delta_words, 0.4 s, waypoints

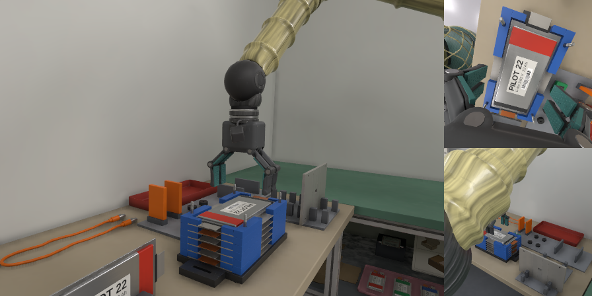R 50 169 642, 2 100 0, -86 2 51, 112. Base. Camera 1130, 0 13 99, 100 -3 0

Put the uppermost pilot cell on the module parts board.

R left 6 down 2 near 4 tipaway 0 B500500500
